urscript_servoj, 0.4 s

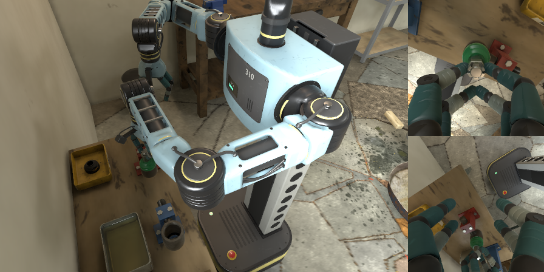R joints 88 78 -76 143 -81 97 95, 310 -238 226, 0 1 -100, -87 50 1, 56, tips 19 -36 131, 19 36 131, -19 37 131, -19 -36 131. L joints 83 6 -88 93 -97 92 20, 395 -65 152, 0 0 -100, 40 -91 0, 17, tips 19 17 130, 19 -16 130, -19 -5 126, -19 5 126. Torso joints 731. Base. Camera 457 494 778, -28 -63 -72, -91 41 0
servoj([1.5311, 1.3658, -1.3249, 2.4895, -1.4082, 1.6984, 1.6531]) # right
rq_move(128) # right
set_thumb([0.019, -0.036, 0.131]) # right
set_index([0.019, 0.036, 0.131]) # right
set_middle([-0.019, 0.037, 0.131]) # right
set_ring([-0.019, -0.036, 0.131]) # right
servoj([1.4514, 0.1091, -1.5307, 1.6198, -1.6883, 1.6022, 0.3517]) # left
rq_move(216) # left
set_thumb([0.019, 0.017, 0.130]) # left
set_index([0.019, -0.016, 0.130]) # left
set_middle([-0.019, -0.005, 0.126]) # left
set_ring([-0.019, 0.005, 0.126]) # left
set_torso([0.731])
set_base([0.000, 0.000, 0.0000])

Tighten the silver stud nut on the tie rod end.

servoj([1.5315, 1.3680, -1.3243, 2.4935, -1.4077, 1.6981, 1.6545]) # right
rq_move(127) # right
set_middle([-0.019, 0.036, 0.131]) # right
servoj([1.4679, 0.1408, -1.5434, 1.6607, -1.6698, 1.5948, -0.1417]) # left
rq_move(249) # left
set_thumb([0.019, -0.011, 0.115]) # left
set_index([0.020, 0.025, 0.101]) # left
set_middle([-0.019, 0.023, 0.106]) # left
set_ring([-0.019, -0.022, 0.106]) # left
